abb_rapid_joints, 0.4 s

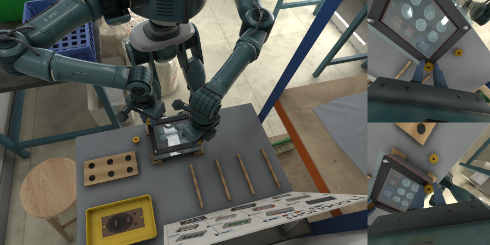R joints 96 61 -107 124 -94 78 117, 368 -239 76, 0 1 -100, -81 -59 -1, 22. L joints 85 -14 -94 47 -91 85 -102, 502 -123 75, 0 -1 -100, -28 96 0, 22. Torso joints 380. Base. Camera 759 -321 738, -44 24 -86, 44 90 3
T_ROB_R: MoveAbsJ [95.5,61.4,-106.9,123.8,-94.3,78.1,116.5], vmax, fine, tool0;
T_ROB_R: g_MoveTo 22.2;
T_ROB_L: MoveAbsJ [85.5,-14.3,-93.9,47.3,-91.1,84.8,-102.2], vmax, fine, tool0;
T_ROB_L: g_MoveTo 22.1;
Set_torso [380.1];
Set_base [0.0,0.0,0.0];

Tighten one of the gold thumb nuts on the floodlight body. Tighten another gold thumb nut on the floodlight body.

T_ROB_R: MoveAbsJ [95.8,61.6,-106.7,124.1,-94.1,78.5,118.6], vmax, fine, tool0;
T_ROB_R: g_MoveTo 0.1;
T_ROB_L: MoveAbsJ [85.5,-13.9,-93.4,48.0,-91.4,85.1,-104.3], vmax, fine, tool0;
T_ROB_L: g_MoveTo 0.1;
Set_torso [377.6];
Set_base [-0.2,-0.1,0.0];
